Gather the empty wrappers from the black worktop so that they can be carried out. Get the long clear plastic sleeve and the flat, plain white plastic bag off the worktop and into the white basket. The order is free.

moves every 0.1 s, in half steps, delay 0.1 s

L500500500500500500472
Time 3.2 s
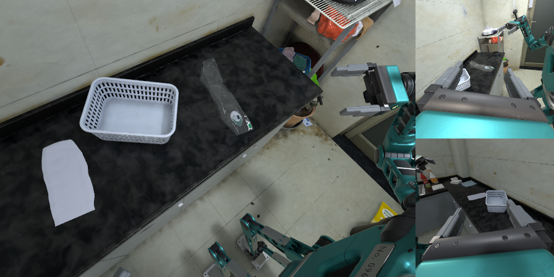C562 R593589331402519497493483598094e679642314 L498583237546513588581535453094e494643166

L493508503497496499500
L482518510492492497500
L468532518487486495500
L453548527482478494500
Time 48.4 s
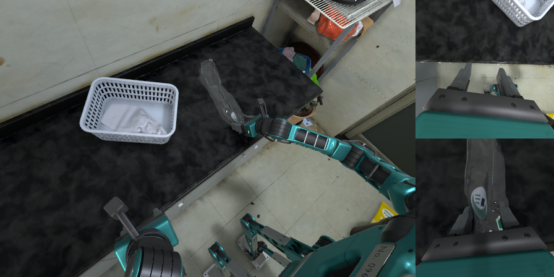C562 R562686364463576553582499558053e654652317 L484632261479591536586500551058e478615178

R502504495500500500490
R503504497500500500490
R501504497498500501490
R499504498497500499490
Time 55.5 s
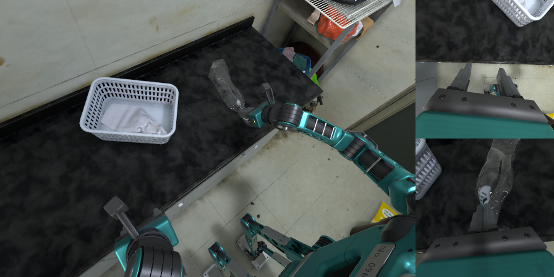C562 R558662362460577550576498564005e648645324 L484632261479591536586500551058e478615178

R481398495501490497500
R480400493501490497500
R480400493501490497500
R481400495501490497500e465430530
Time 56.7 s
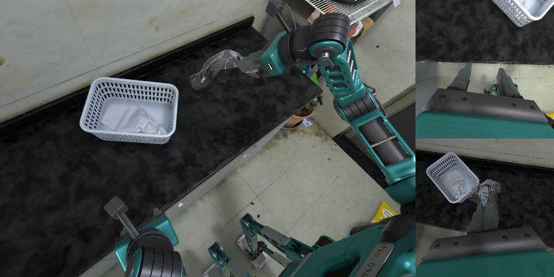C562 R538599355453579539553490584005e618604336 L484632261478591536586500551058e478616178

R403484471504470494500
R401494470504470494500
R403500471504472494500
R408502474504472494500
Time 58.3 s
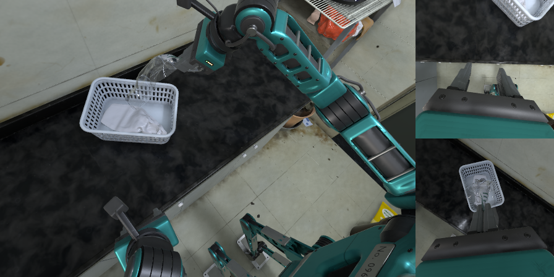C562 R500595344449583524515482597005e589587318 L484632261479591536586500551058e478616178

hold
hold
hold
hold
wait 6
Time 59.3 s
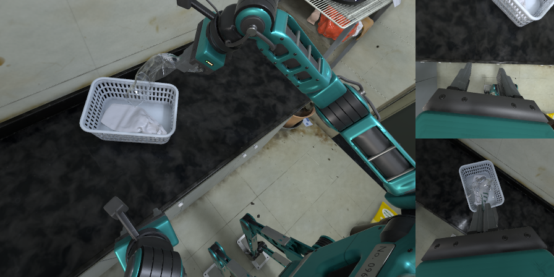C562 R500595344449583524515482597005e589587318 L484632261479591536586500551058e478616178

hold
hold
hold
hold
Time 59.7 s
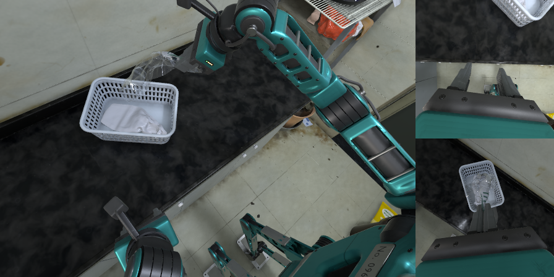C562 R500594344449583523515482597005e589587318 L484632261479591536586500551058e478616178

hold
hold
hold
hold
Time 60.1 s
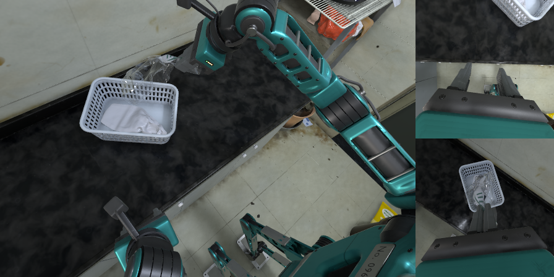C562 R500594344449583523515482597005e589587318 L484632261479591536586500551058e478616178

hold
hold
hold
hold
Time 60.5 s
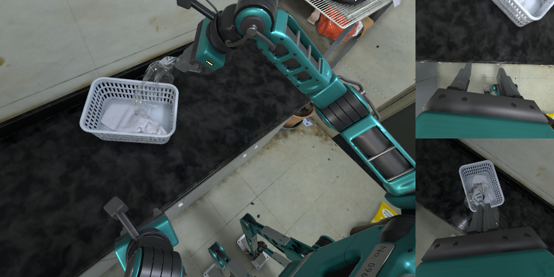C562 R500594344449583523515482597005e589587318 L484632261479591536586500551058e478616178

hold
hold
hold
hold
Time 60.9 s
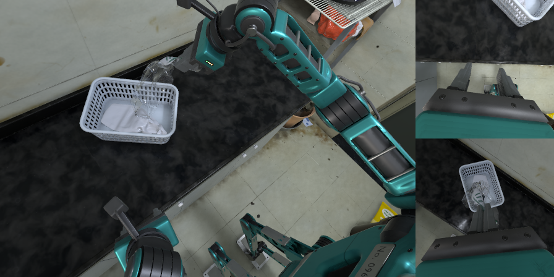C562 R500594344449583523515482597005e589587318 L484632261479591536586500551058e478616178

hold
hold
hold
hold
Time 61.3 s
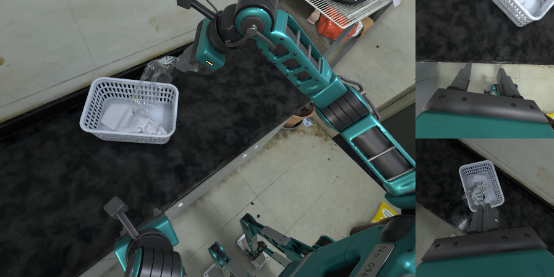C562 R500594344449583523515482597005e589587318 L484632261479591536586500551058e478616178

hold
hold
hold
hold
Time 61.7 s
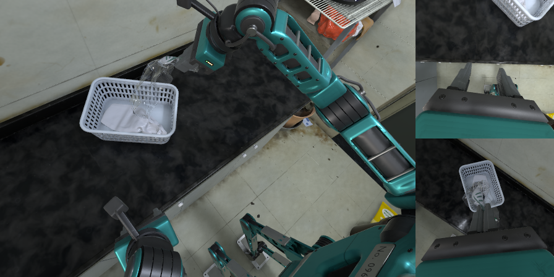C562 R500594344449583524515482597005e589587318 L484632261479591536586500551058e478616178

hold
hold
hold
hold
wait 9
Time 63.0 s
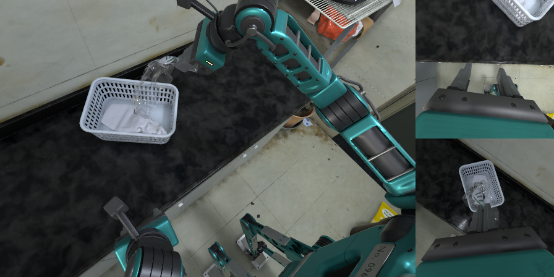C562 R500594344449583523515482597005e589587318 L484632261479591536586500551058e478616178

hold
hold
hold
hold
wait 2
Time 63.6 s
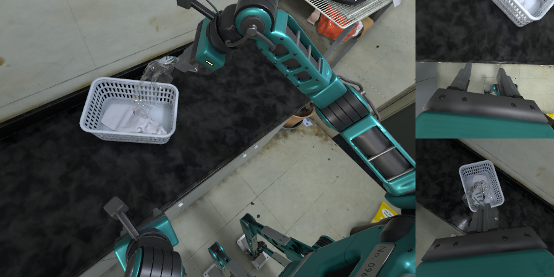C562 R500594344449583523515482597005e589587318 L484632261479591536586500551058e478616178

hold
hold
hold
hold
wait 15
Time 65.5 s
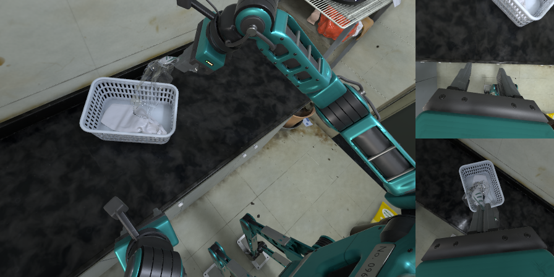C562 R500594344449583523515482597005e589587318 L484632261479591536586500551058e478616178

hold
hold
hold
hold
hold
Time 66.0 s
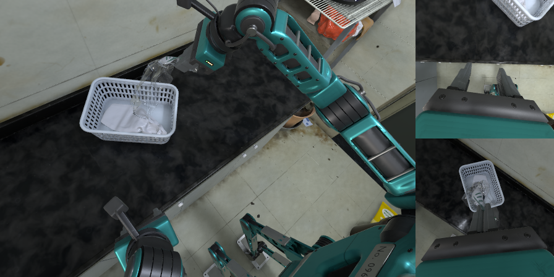C562 R500594344449583523515482597005e589587318 L484632261479591536586500551058e478616178

hold
hold
hold
hold
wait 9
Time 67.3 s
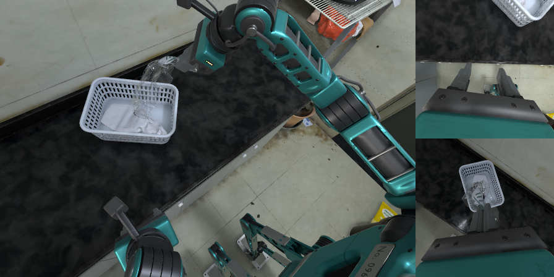C562 R500594344449583523515482597005e589587318 L484632261479591536586500551058e478616178

hold
hold
hold
hold
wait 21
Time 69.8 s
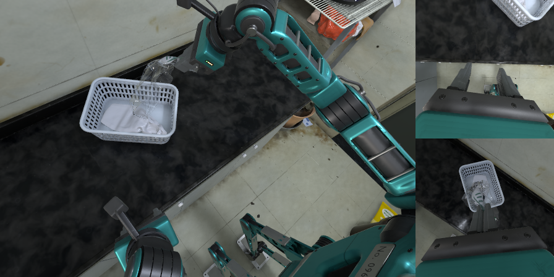C562 R500594344449583523515482597005e589587318 L484632261479591536586500551058e478616178

hold
hold
hold
hold
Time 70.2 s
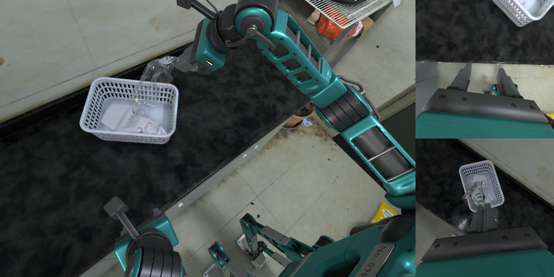C562 R500594344449583523515482597005e589587318 L484632261479591536586500551058e478616178

hold
hold
hold
hold
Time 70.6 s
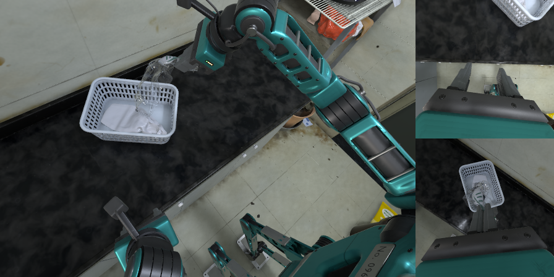C562 R500594344449583523515482597005e589587318 L484632261479591536586500551058e478616178

hold
hold
hold
hold
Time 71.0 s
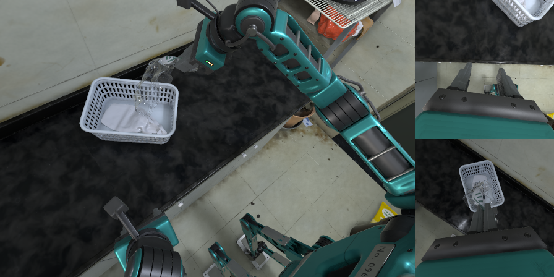C562 R500594344449583523515482597005e589587318 L484632261479591536586500551058e478616178

hold
hold
hold
hold
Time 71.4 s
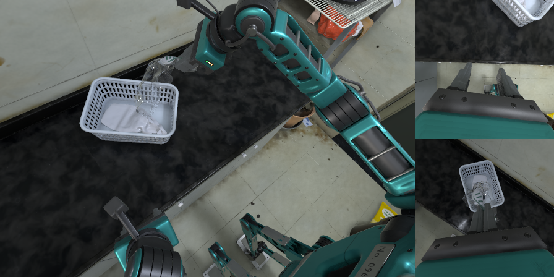C562 R500594344449583523515482597005e589587318 L484632261479591536586500551058e478616178

hold
hold
hold
R487512501503498503500
R473526503507496506500
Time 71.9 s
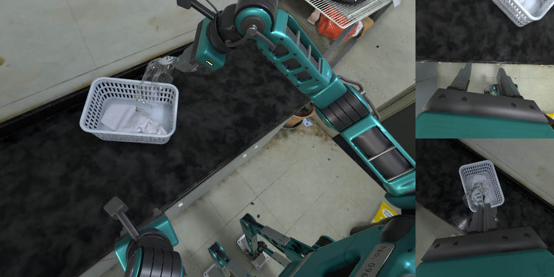C562 R500594344449583523515482597005e589587318 L484632261479591536586500551058e478616178

R458542503508494509500
R448552505510492513500
R443558504512492512500
R443558504513492514500
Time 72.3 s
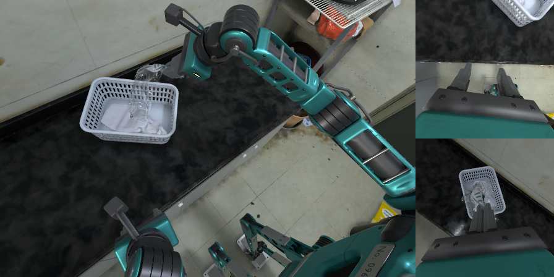C562 R491603345443578526512477596005e587593317 L484632261479591536586500551058e478616178

R443558504513492514500
R443558504513492514500
R443558504513492514500
R451560503511492511500
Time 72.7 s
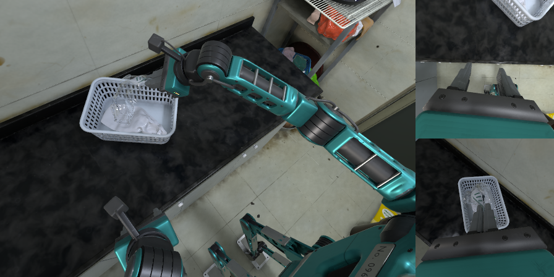C562 R479616346434569529509469595005e583600314 L484632261479591536586500551058e478616178

R486560502505496502500
R523560497497500493500e518546516
R549556497490502487500
R559552495489504483500
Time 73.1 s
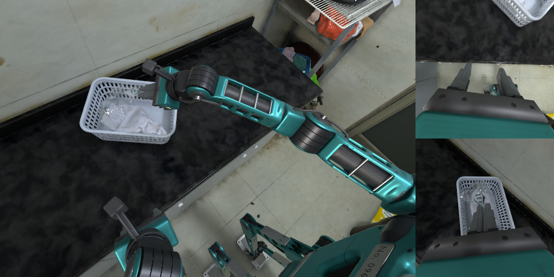C562 R475629346432567529507466594005e583608313 L484632261479591536586500551058e478616178

R562550493488504481500
R562550493486502482500
R562550493486502482500
R560548494488504481500
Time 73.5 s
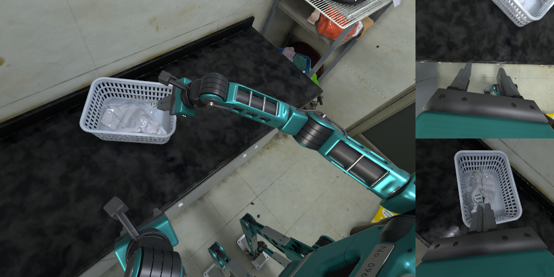C562 R488640345441577525505473596005e591616319 L484632261479591536586500551058e478616178

R550540494490504482500
R537530495493502488500
R521516498495500493500
hold
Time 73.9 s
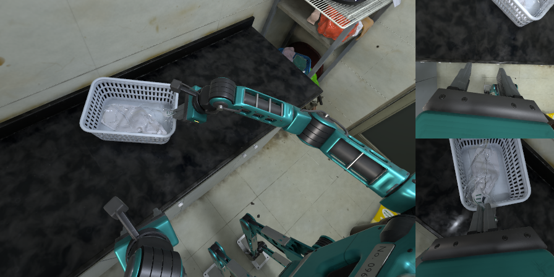C562 R500650344452585519505480598005e597621323 L484632261479591536586500551058e478616178

R500500500
hold
hold
hold
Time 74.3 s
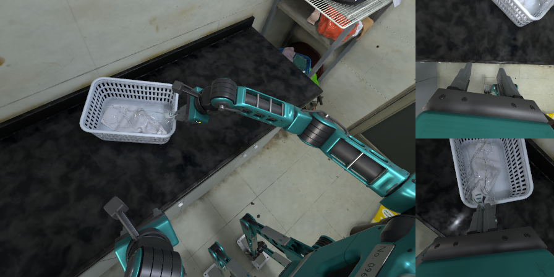C562 R500650343452586519504481598005e597621323 L484632261479591536586500551058e478616178

hold
hold
hold
hold
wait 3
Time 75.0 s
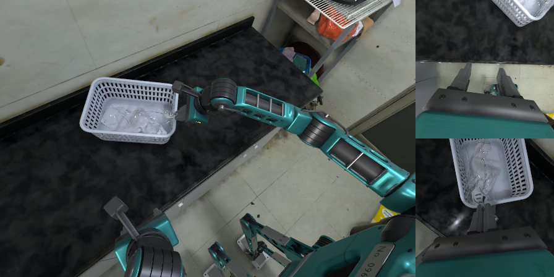C562 R500650343452586519505481598005e597621323 L484632261479591536586500551058e478616178

hold
hold
hold
hold
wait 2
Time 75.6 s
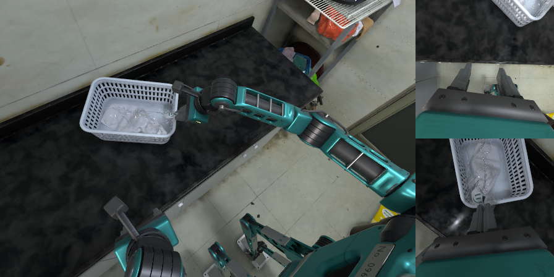C562 R500650343452586519505481598005e597621323 L484632261479591536586500551058e478616178

hold
hold
hold
hold
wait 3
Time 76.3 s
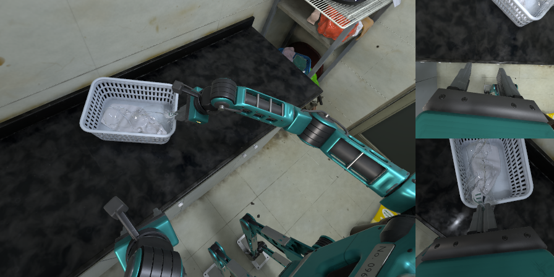C562 R500650343452586519505481598005e597621323 L484632261479591536586500551058e478616178

hold
hold
hold
hold
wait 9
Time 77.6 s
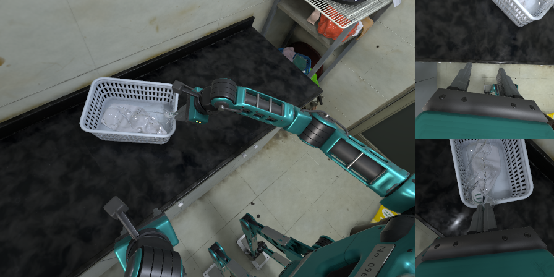C562 R500650343452586519505481598005e597621323 L484632261479591536586500551058e478616178

hold
hold
hold
hold
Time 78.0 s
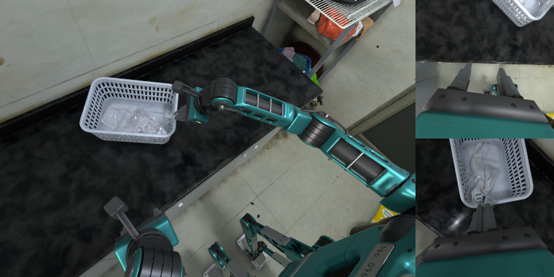C562 R500650343452586519505481598005e597621323 L484632261479591536586500551058e478616178

hold
hold
hold
hold
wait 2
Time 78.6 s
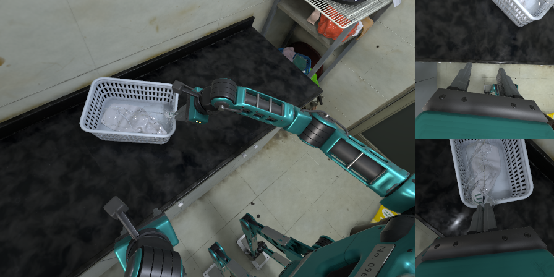C562 R500650343452586519505481598005e597621323 L484632261479591536586500551058e478616178

hold
hold
hold
hold
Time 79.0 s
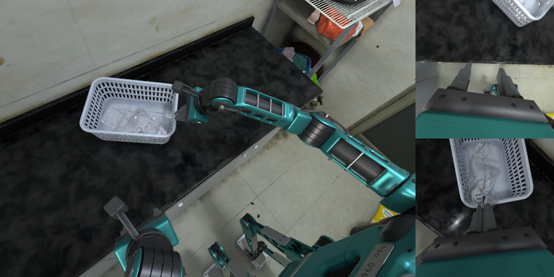C562 R500650343452586519505481598005e597621323 L484632261479591536586500551058e478616178

hold
hold
hold
hold
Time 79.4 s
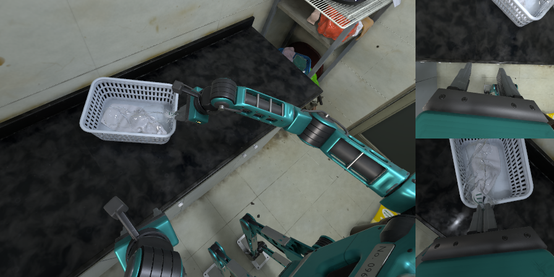C562 R500650343452586519505481598005e597621323 L484632261479591536586500551058e478616178

hold
hold
hold
hold
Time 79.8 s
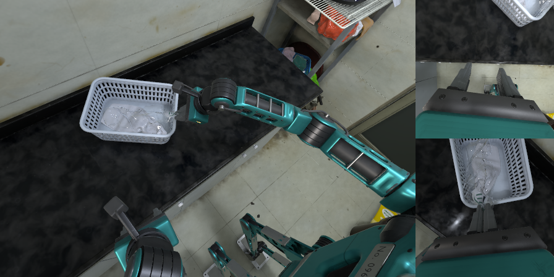C562 R500650343452586519505481598005e597621323 L484632261479591536586500551058e478616178

hold
hold
hold
hold
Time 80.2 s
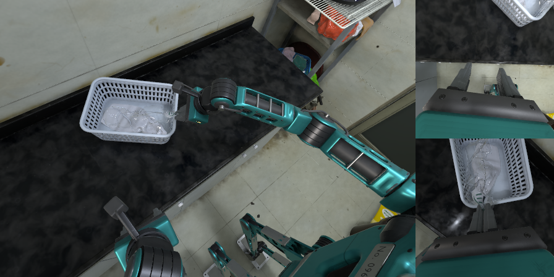C562 R500650343452586519505481598005e597621323 L484632261479591536586500551058e478616178

R496500502
R480504504500502506500
R461506506501502513500
R443510509501502519500
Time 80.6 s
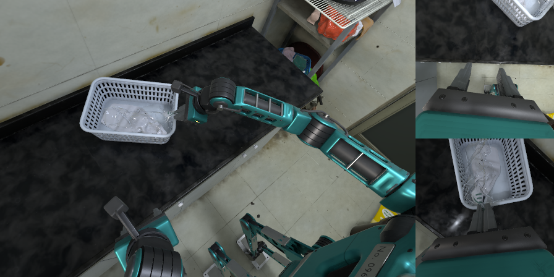C562 R498650344451585519505481598005e596621322 L484632261479591536586500551058e478616178

R434512513501502523500
R429512513501504523500
R431512512501504523500
R444518511500502522500
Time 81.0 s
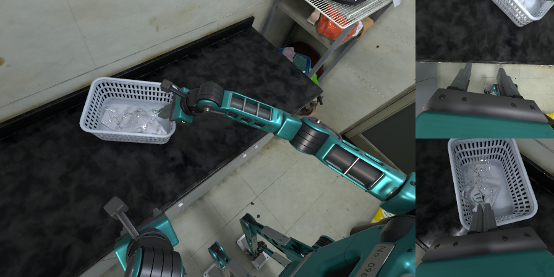C562 R485653346439576521510482598005e589620316 L484632261478591536586500551058e478616178

R462526514497502519500
R488534512494504511500
R507542510492504506500
R515540511491502504500
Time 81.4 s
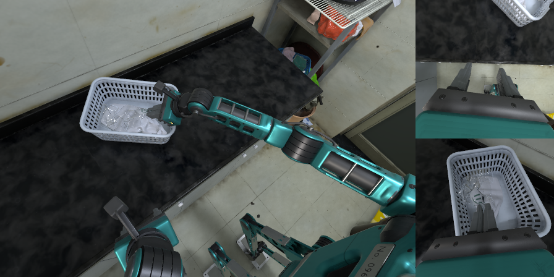C562 R476658349430569520514485598005e583620310 L484632261479591536586500551058e478616179

R515536509491502504500
R506520504
R503508501
hold
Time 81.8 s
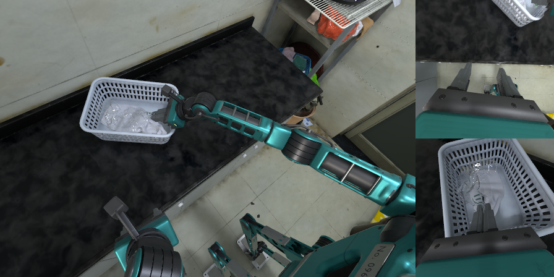C562 R479666351429568518516492598005e585624310 L484632261479591536586500551058e478616178

hold
hold
hold
hold
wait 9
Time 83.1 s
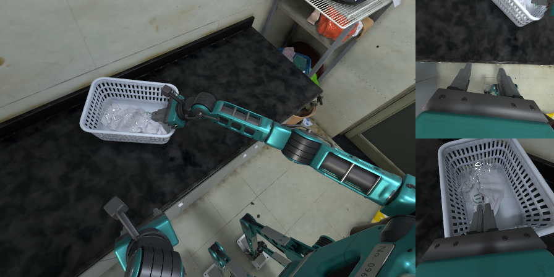C562 R479666351429568518516492598005e585624311 L484632261479591536586500551058e478616178

hold
hold
hold
hold
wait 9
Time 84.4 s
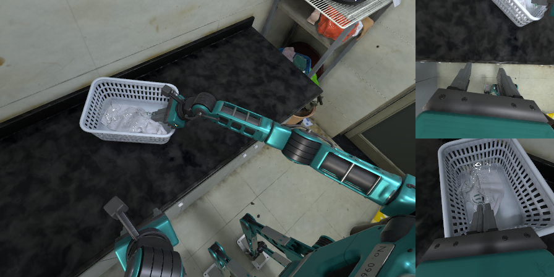C562 R479666351429568518516492598005e585624311 L484632261479591536586500551058e478616178

hold
hold
hold
hold
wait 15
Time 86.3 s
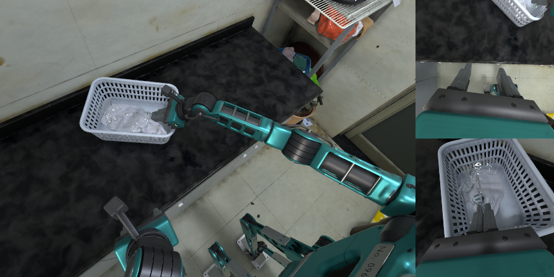C562 R479666351429568518516492598005e585624311 L484632261479591536586500551058e478616178

hold
hold
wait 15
R500500500500500500540
R500500500500500500540
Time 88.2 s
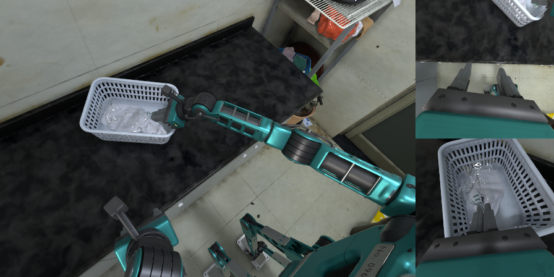C562 R479666351429568518516492598005e585624311 L484632261479591536586500551058e478616178

R500500500500500500540
R500500500500500500540
R500500500500500500534
hold
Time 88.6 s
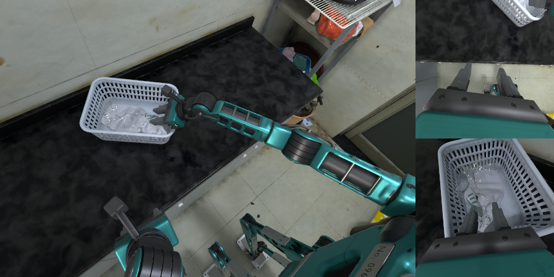C562 R479666351429568518516492598038e585624311 L484632261479591536586500551058e478616178

hold
hold
hold
hold
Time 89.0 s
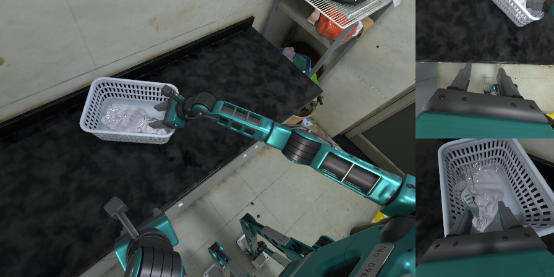C562 R479666351429568518516492598059e585624311 L484632261479591536586500551058e478616178

R500496500
R502482499
R504464498
R504444498
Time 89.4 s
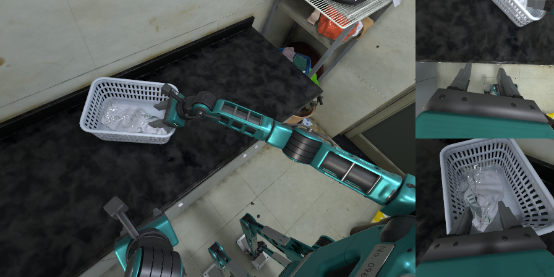C562 R479663350429568518516492598059e586624311 L484632261479591536586500551058e478616178

R507430497499500498500
R515426494498502494500
R524426490496506491500
R539428485494510485500e511476521
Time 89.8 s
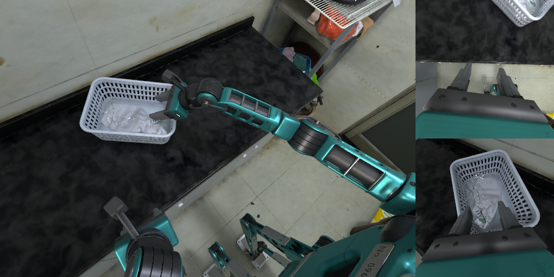C562 R482648349431570518517492598059e589620316 L484632261479591536586500551058e478616178

R551430483493512479500
R553434482493512477500
R551442481493512477500
R539454485492510482500
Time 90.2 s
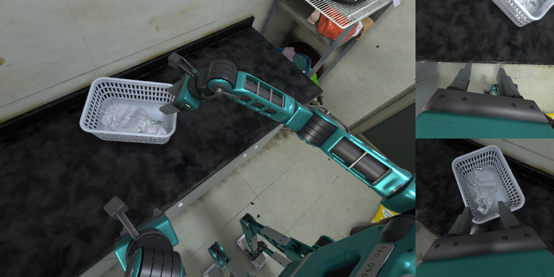C562 R492632345443580520525494597059e592614320 L484632261479591536586500551058e478616178

R527468491495506487500
R513486495
hold
hold
